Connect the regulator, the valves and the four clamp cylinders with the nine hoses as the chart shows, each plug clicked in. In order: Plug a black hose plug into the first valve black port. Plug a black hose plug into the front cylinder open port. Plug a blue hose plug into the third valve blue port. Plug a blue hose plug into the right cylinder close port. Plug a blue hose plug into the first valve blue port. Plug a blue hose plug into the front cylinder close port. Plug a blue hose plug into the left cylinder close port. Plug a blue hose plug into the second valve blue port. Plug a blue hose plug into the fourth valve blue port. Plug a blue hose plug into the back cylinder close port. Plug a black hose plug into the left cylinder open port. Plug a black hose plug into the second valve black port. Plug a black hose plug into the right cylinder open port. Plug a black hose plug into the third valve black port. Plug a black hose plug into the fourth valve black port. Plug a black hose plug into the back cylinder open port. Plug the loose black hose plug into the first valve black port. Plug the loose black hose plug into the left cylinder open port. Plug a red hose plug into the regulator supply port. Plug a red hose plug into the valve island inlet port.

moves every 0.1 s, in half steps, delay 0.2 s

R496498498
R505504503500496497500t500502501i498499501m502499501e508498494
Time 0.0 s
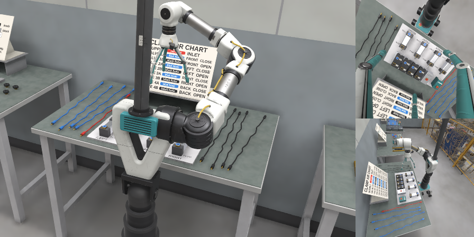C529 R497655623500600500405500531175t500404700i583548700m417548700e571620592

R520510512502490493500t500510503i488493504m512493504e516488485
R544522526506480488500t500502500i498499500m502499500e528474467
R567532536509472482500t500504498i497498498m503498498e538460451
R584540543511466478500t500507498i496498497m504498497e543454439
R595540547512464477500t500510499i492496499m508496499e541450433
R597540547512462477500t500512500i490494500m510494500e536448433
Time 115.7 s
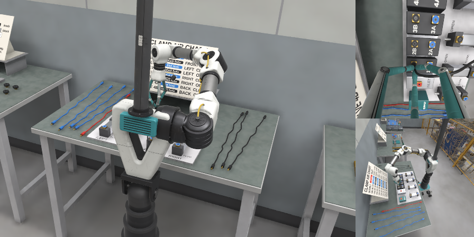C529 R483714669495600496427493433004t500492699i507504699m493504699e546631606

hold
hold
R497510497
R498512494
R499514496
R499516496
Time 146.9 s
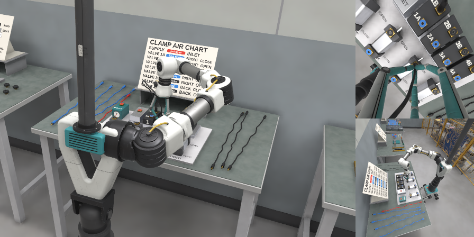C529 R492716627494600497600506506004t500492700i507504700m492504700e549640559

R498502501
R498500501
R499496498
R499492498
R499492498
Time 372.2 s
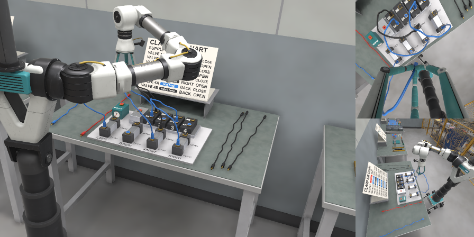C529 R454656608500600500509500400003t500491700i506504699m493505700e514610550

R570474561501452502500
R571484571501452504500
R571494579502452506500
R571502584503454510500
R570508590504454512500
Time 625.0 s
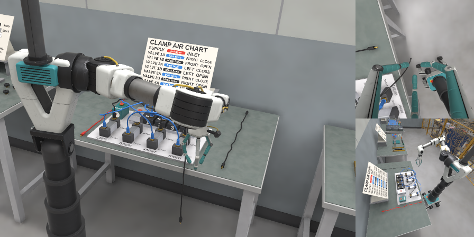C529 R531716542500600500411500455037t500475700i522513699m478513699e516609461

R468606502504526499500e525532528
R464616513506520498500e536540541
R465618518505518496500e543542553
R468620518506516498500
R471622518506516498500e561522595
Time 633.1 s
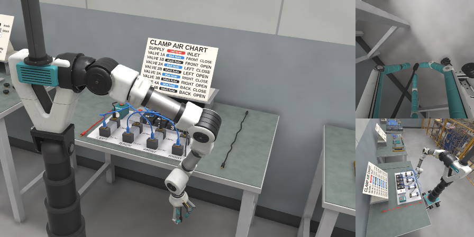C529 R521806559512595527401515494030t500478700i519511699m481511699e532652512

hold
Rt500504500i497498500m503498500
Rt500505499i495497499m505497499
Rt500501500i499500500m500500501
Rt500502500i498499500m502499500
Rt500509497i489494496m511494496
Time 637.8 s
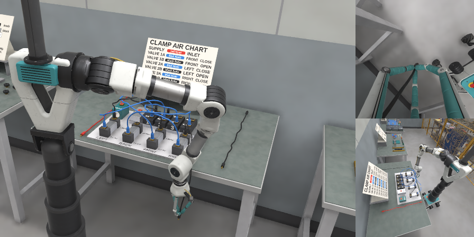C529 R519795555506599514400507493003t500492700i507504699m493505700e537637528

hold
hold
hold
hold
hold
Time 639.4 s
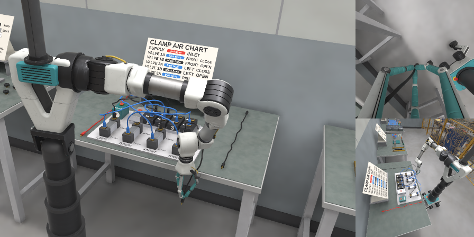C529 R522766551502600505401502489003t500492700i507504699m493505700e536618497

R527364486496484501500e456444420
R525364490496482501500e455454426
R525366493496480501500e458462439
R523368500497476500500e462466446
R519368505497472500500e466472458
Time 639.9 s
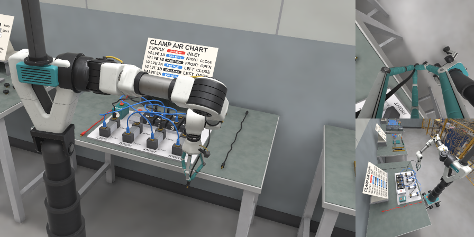C529 R527735547500600501402500478003t500492700i507504699m493505700e526607476

R519368511499470498500e471476464
R517368512499468498500e475482472
R516368513500468500500e480484478
R516370513500468500500e483488483
R511372517500466500500e491490492
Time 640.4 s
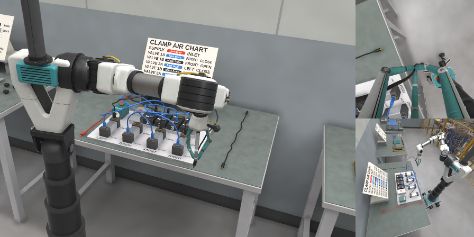C529 R532708548500600500408500460003t500492700i507504699m493505700e519601467

R509378521500464500500e498494501
R505388529498462501500e511498514
R504402540498458501500e523502528
R500418551500456500500e532506543
R498430558500454500500e539510551
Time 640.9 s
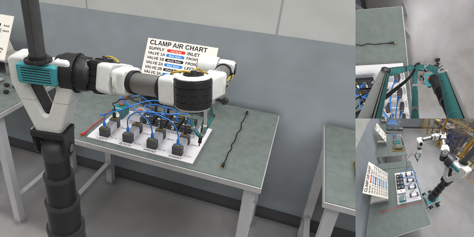C529 R535683551500600500421500439003t500492700i507504699m493505700e516599465

R493438562500452500500e542514556
R492440563500452500500
R493442562499452498500
R496442562499452498500
R498442561500452500500
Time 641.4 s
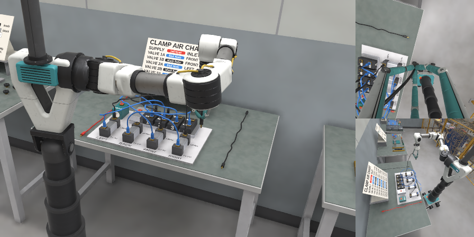C529 R535668562500600500445500416003t500492700i507504699m493505700e524600474

R497444559500452500500
R494444559500452500500
R491446559500452500500
R488452564500452500500
R483462568500452500500
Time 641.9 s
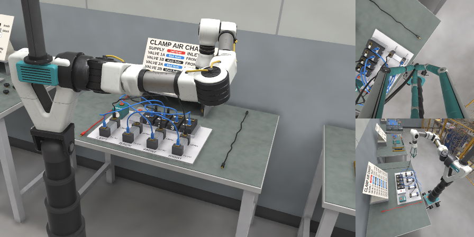C529 R535657575500600500477500403003t500492700i506504699m493505700e532604489

R478472572500452500500
R475480571502452499500
R472486574502452499500
R469490574502452499500
R468490575500452500500
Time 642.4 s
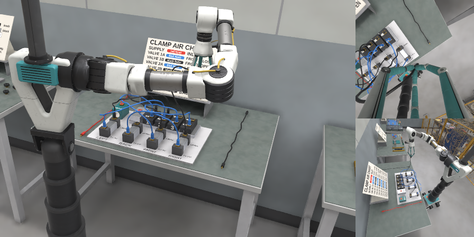C529 R533650587500600499508499400003t500492700i506504699m493505700e538609507

R469490574500452500500
R471490572500452500500
R471492572502452499500
R470490571502452499500
R470490571502452499500
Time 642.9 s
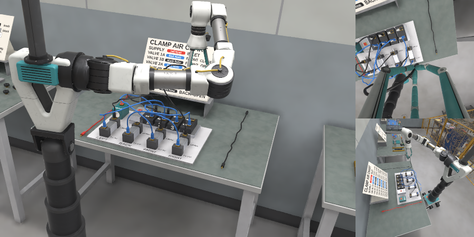C529 R527648605500600500544500410003t500492700i506504699m492505700e540615527

R471492572502452499500
R469494574502452499500
R469494574502452499500
R471492572502454499500
R475492561500460500500
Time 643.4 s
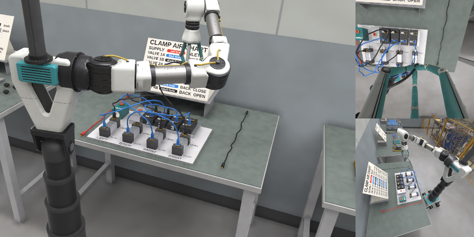C529 R521647620500600500572500431003t500492700i506504699m492505700e538614543

R478492549500468500500
R485494530500478500500e493464511
R490496513
hold
hold
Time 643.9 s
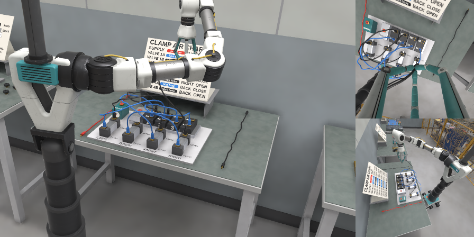C529 R517646633500600499588500453003t500492700i506504699m492505700e535611555

hold
hold
hold
R496506508500494503500
R496516521499486506500
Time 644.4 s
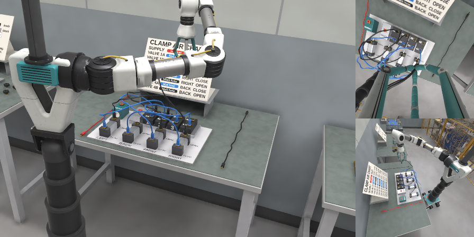C529 R517646633500600500589500454003t500492700i506504699m492505700e535608554

R497532541495476509500
R498544558494466512500
R497554569493462513500
R498558574494458515500
R499558572494460515500
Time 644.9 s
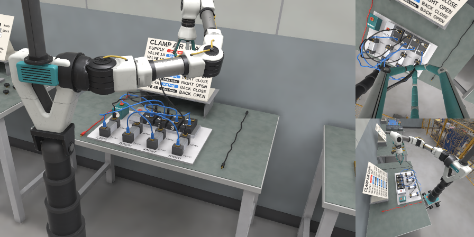C529 R516651638496600497593503464003t500492700i506504699m492505700e534609558

R500560570494460515500
R499564562494464515500
R499568552494470512500
R499576534496480511500
R498580517495488509500
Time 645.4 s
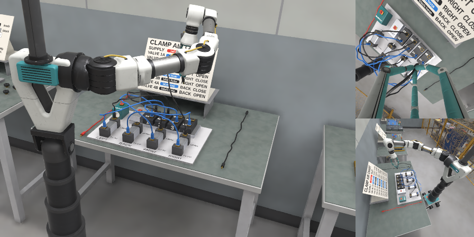C529 R516663653486598489599513492003t500492700i507504699m492504700e527613574

R497588505495494509500
R496590501493496508500
R498588501
R501584502498500504500
R503578500500500503500
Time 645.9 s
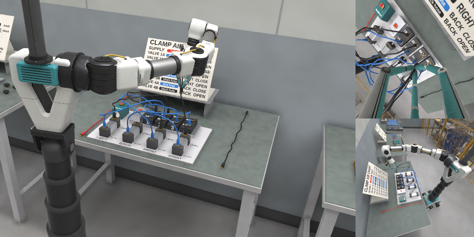C529 R516681658480596483598521501003t500492700i507504699m492504700e522620581

R500574500
R499570498
R496566498
R497554497
R499542498
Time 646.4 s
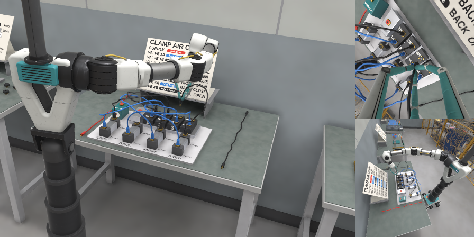C529 R517698658477596482597523501003t500492700i507504699m492505700e521627582

R499524498
hold
hold
hold
hold
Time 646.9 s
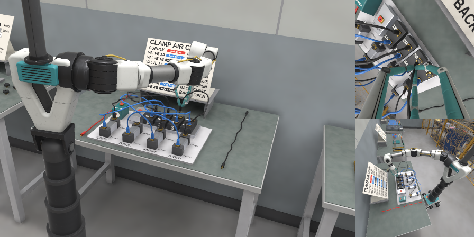C529 R517706658478596482597523501003t500492700i507504699m492505700e520631582

hold
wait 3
R493502498493500495500
R492508499488500489500
R489512499486500486500
R492514499489500486500
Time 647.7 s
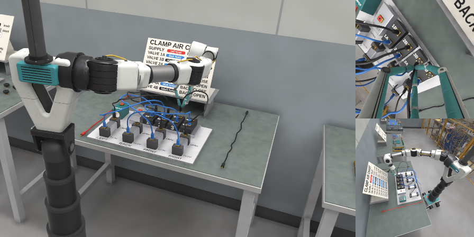C529 R517707658479596481598522501003t500492700i507504699m492505700e520631583

R492512496492500491500
R498512494
hold
R497502497
hold
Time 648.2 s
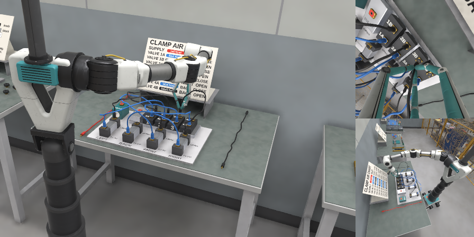C529 R516710658485595474599515500003t500492700i507504699m492505700e516631587

hold
hold
R497500500
R498502501
hold
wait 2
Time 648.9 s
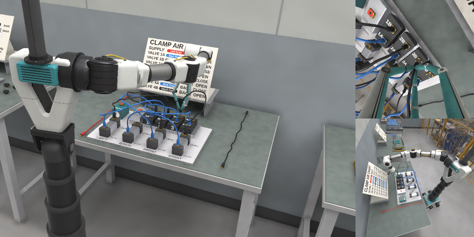C529 R516711658485595474599515500003t500492700i507503699m492505700e515631588

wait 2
R499496496
R499498496
R497500497
R495502497
R495504497
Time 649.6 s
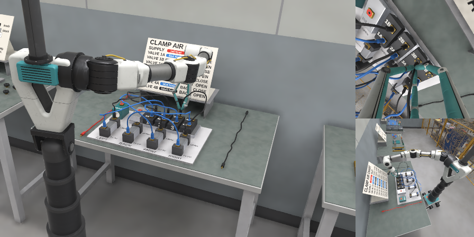C529 R517711658485595474599515500003t500492700i507503699m492505700e515631588

R496504495
R496504495
R497506497
R496506498
hold
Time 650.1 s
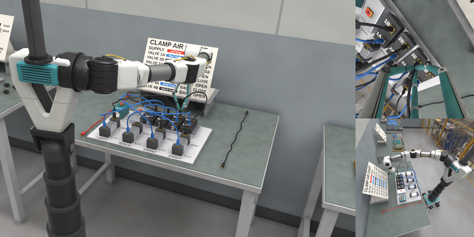C529 R516712658485595474599515500003t500492700i507504699m492504700e515632588

hold
hold
hold
hold
R496498495506500495500
R494498492514500491500
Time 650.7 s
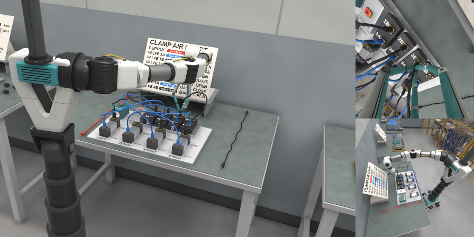C529 R516713658485596474599515500003t500492700i507504699m492504700e515632588

R495498491521500488500
R495498491524500488500
R495498491524500488500
R494498492524500488500
R492498491523500487500
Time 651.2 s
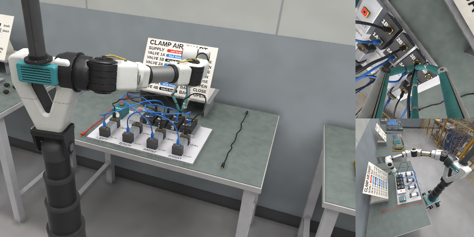C529 R516713658491598483600509501003t500492700i507503699m492505700e521632581

R492498491523500487500
hold
R495498497509500495500
hold
hold
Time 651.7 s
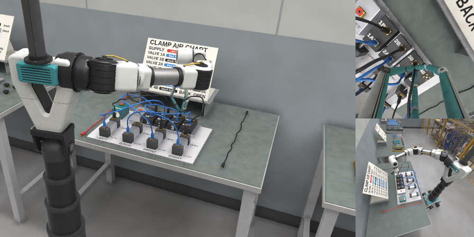C529 R516713657500600499600500502003t500493700i507503699m492505700e528631570

hold
R498498501
R498500504
R498502504
R500506503
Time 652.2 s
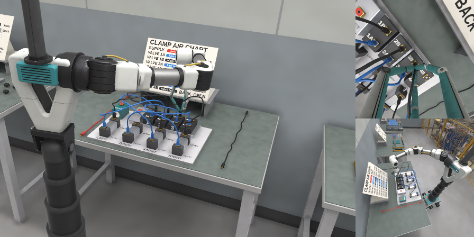C529 R516713658500600500600500502003t500493700i507503699m492505700e528631569

R498510501
R499512498
R499512498
R499510498
hold
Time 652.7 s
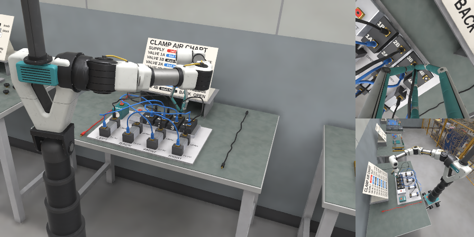C529 R516714658500600500600500502003t500493700i507503699m493505700e527631570

hold
R499512496
R498516494
R498520494
R498522494
hold
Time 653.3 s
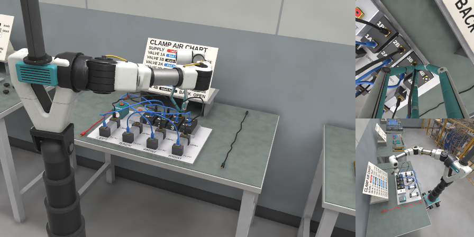C529 R516715658500600500600500502003t500493699i507503699m492506700e527631570

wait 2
R499510496
R499506496
R499500496
R500496497
R500492497
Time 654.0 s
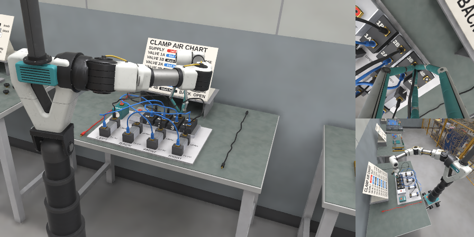C529 R516715658500600500600500502003t500493699i507503699m492506700e527632570

R499488496
R499488496
hold
hold
hold
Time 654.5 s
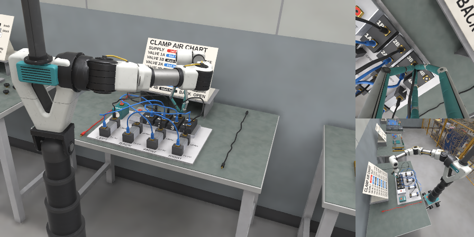C529 R516715658500600500600500502003t500493700i507503699m492505700e528631570

R496492498t500507497i493497497m509494496
R496494498t500503498i496499498m506496497
R496492501t500494500i504504500m496501499
R498490504t500486500i511508500m489506499
R500484513t500479500i517511500m482510499
R502484519t500481500i517510500m478513500
R507478531t500488500i511506500m480511500
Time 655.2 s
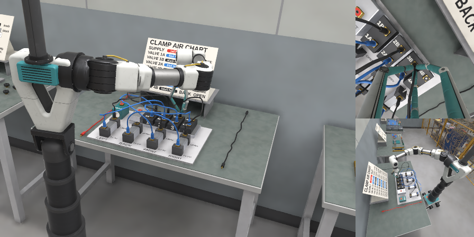C529 R516714658500600500600500502014t500486699i512507699m489507699e528631570

R512472537m491505500
R514460540500502500500m502499500
R513450536500504500500m506496500
R513432526502508499500
R513418516502512499500
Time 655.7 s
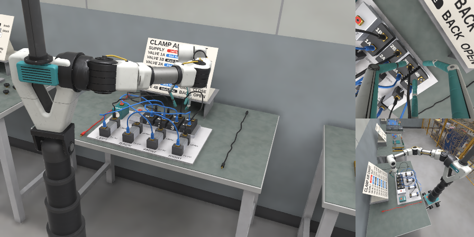C529 R518710664500600500600500502057t500466699i529516699m466520699e525630575

R513406507502514499500
R511402504500516500500
R514404501500520500500
R516412497500520500500
R513436497499516498500
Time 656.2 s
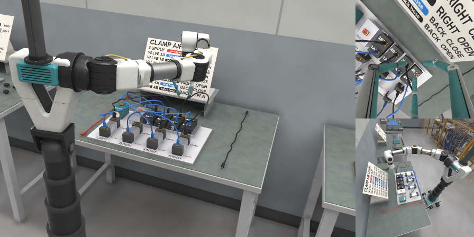C529 R521696668500600501600500495054t500466699i529516699m471517699e524623578

R507464497
hold
hold
hold
hold
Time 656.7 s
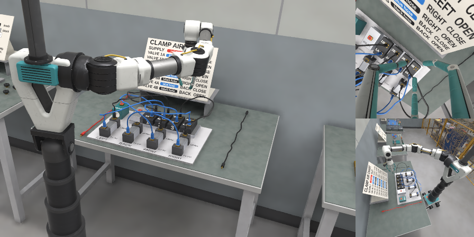C529 R524682669500600500599500484054t500466699i529516699m471517699e523619579

hold
R510480490500514500500t500501500i498499500m501499500
R523462481500528500500t500506499i492496499m508496499
R540450473502540499500t500501500i499500500m500500501
R544450469502544499500t500507499i492496499m508496499
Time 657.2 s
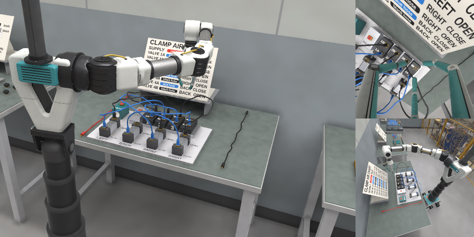C529 R524682668500600500599500483053t500467699i528516699m471516699e523618579

R548452467500546500500t500500501i502501501m499501501
R546454468500548500500t500501501i501500501m500500501
R549456465500548500500m498501501
R549456465500548500500t500501500i499499500m501499500
R549454465500548500500i499500500
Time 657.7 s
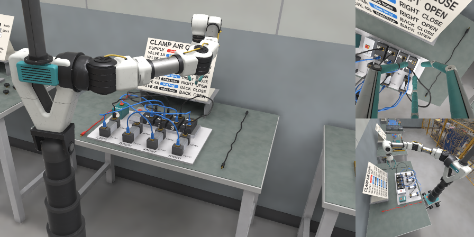C529 R534673663500600500589500454044t500471700i524514699m475514700e526615574

R549454465500548500500t500501500
R549454468500548500500t500506498i494497498m506497498
R548458467500548500500t500501500i499499500m501500500
R545468464499548498500t500504499i495497499m505497499
R541476459499548498500t500499501i502501501m498501501
